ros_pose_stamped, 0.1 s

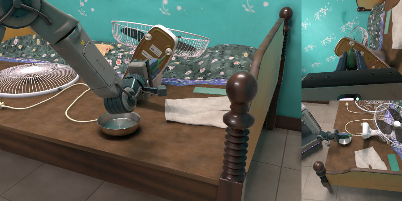R 723 275 711, 70 70 14, 16 4 -99, 22. Camera 390 -649 1007, 30 87 -39, 94 -33 -2
pose: {position: {x: 0.7228, y: 0.2746, z: 0.7111}, orientation: {x: -0.616, y: 0.223, z: -0.317, w: 0.686}}
gripper: {position: 0.0225}

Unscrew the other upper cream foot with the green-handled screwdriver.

pose: {position: {x: 0.7223, y: 0.2794, z: 0.7110}, orientation: {x: -0.656, y: 0.029, z: -0.489, w: 0.574}}
gripper: {position: 0.0000}
